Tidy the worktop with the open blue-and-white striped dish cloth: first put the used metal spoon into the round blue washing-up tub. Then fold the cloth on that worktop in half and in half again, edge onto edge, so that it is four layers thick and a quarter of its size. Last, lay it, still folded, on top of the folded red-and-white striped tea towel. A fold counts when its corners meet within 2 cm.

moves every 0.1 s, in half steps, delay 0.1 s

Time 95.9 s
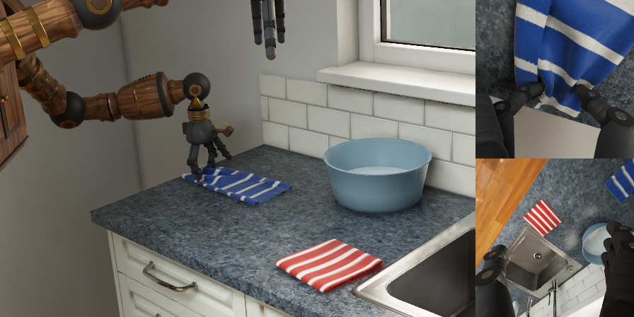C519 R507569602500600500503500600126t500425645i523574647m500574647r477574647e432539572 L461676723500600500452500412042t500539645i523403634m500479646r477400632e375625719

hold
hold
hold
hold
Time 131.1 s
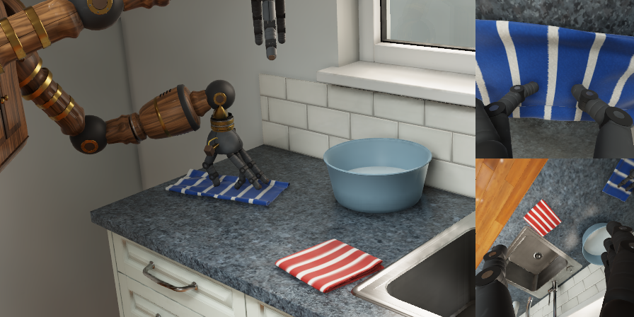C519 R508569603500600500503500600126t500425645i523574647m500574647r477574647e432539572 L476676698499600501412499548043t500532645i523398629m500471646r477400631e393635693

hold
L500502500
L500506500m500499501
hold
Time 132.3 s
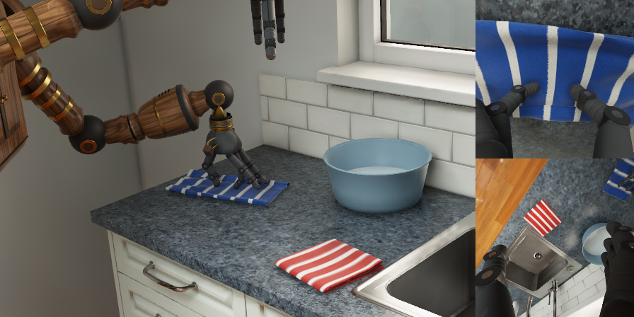C519 R507569602500600500503500600126t500425645i523574647m500574647r477574647e432539572 L476676698500600501412499548038t500529645i523398629m500473646r477400632e393636694

L492508504m500504500
L492506504t500496500m500504500
L492508504t500496500
L492508504t500496501m500504501
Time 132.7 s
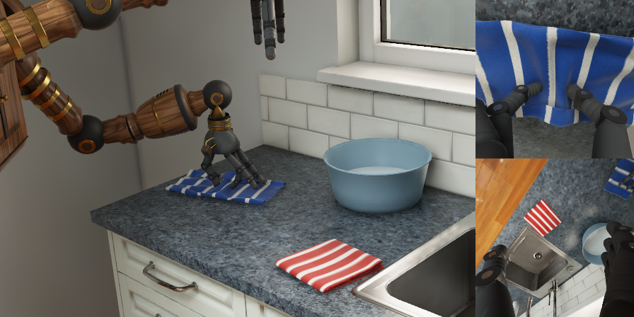C519 R507569602500600500503500600126t500425645i523574647m500574647r477574647e432539572 L475676698499600501412499548030t500524644i523398629m500476646r477400632e392636695

L492508504t500496501
L492508504t500496501m500504501
L492508504t500496500m500504500
L492508504t500496500m500505500
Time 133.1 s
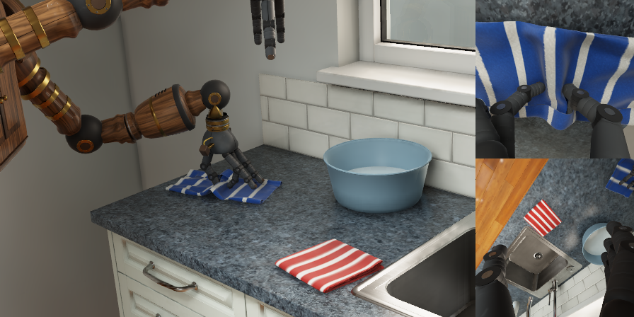C519 R507569602500600500503500600126t500425645i523574647m500574647r477574647e432539572 L473676699499600501412499548021t500519645i523398629m500480646r477400632e390636696

L492508504t500496500m500504500
L492508504t500496500m500504500
L492508504t500497501m500504501
L492508504t500497501
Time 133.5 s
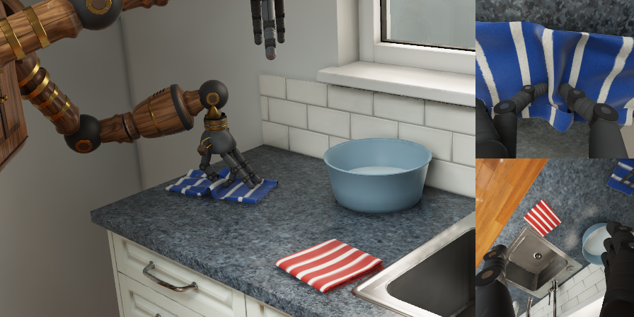C519 R507569602500600500503500600126t500425645i523574647m500574647r477574647e432539572 L472676700499600501412499548011t500513644i523398629m500485646r477400632e389636697

L493508503t500497501m500503501
Lt500497501m500504501
Lt500497501m500504501
Lt500496500m500504500
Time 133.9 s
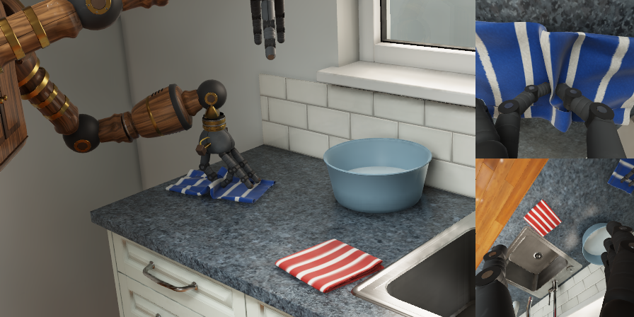C519 R507569602500600500503500600126t500425645i523574647m500574647r477574647e432539572 L471676700499600501412499548003t500510645i523398629m500489646r477400632e388636698

Lt500495500m500505500
L498490499498500499500t500499499m500503499
L495468497496500495500t500496498i500502502m500508497r500498498
L494450494496500492500t500492496i500506505m500514494r500502501
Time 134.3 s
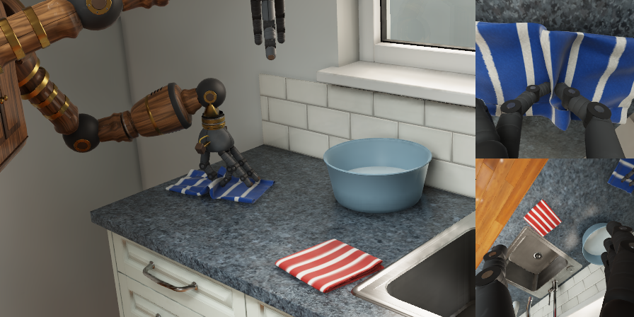C519 R508569602500600500503500600126t500425645i523574647m500574647r477574647e432539572 L471674700500600500412500548001t500509645i523398629m500490647r477400632e388636698

L494440494495500489500t500491496r500505504
L493436493495500489500i500506505r500506505
L493438493496500492500i500506505r500505503
L494440494496500492500i500507505r500503502
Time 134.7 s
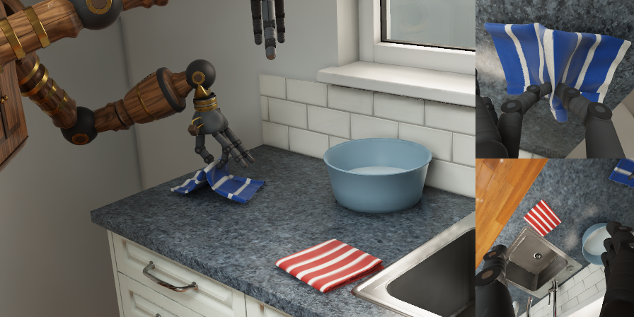C519 R507569602500600500503500600126t500425645i523574647m500574647r477574647e432539572 L470661698508600497412508548001t500509645i523404634m500490647r477408638e385633705

L494442494495500489500i500507505
L500446490495500489500i500507504r500505503
L510450482494500491500i500507504
L525464478494500491500i500506504
